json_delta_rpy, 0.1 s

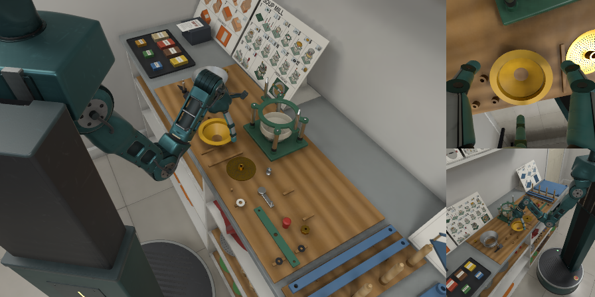R 428 -215 78, 0 0 -100, -99 17 0, 148, tips 0 -84 152, 73 42 153, -73 42 153. Base. Camera -348 -338 864, 65 8 -76, 13 -99 0

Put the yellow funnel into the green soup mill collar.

{"arm": {"position": {"x": 0.2, "y": 0.0, "z": -6.5}}}
